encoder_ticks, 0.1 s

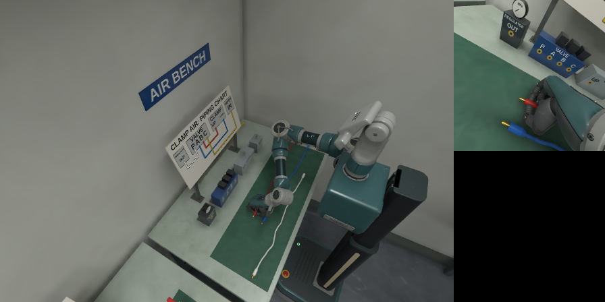R joints 78 11 -116 124 -153 87 -52, 364 105 -5, 0 16 -99, 100 0 0, 0, tips 18 36 105, 19 57 107, 6 44 70, -10 40 63, -21 39 57. Torso joints 681. Base. Camera 124 609 1081, 41 -54 -74, -84 -54 -7
2937,2178,724,3455,312,3041,1457,0,18,36,105,19,57,107,6,44,70,-10,40,63,-21,39,57,681,0,0,2048

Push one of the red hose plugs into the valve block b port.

2937,2178,724,3455,312,3041,1457,0,20,53,95,23,39,96,6,44,67,-10,40,60,-20,40,55,681,0,0,2048
